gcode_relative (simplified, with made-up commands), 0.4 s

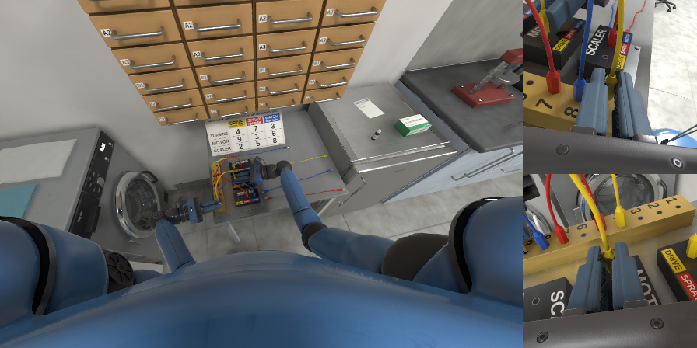R 499 94 70, 0 95 -32, 100 0 0, 12. L 374 176 68, 34 -91 -24, -94 -35 0, 12. Base. Camera 97 -3 794, 50 -2 -86, -4 -100 0

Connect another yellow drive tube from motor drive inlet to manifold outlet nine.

T1 G91 G1 X-0.4 Y0.5 Z-13.0 A-0.4 B0.0 C0.0 S0.0
T2 G91 G1 X-0.1 Y0.0 Z-12.0 A0.0 B0.0 C0.0 S0.0
